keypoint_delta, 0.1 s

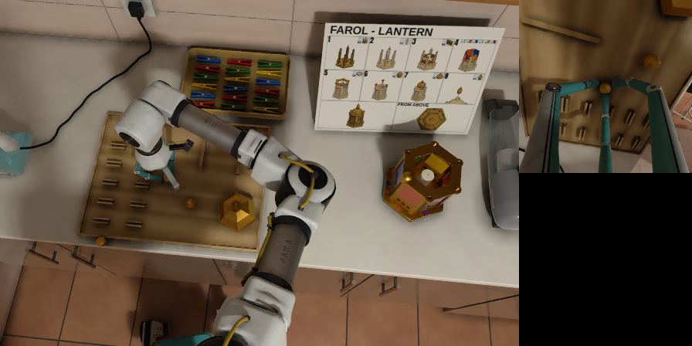R -245 1116 420, 0 100 0, -36 0 -93, 29, tips 0 -22 199, 18 10 199, -17 10 199. Base. Camera 2041, 0 93 36, 100 0 0

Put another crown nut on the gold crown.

R501503500501500505498500497t500499501i502501501m497501501 B500500500
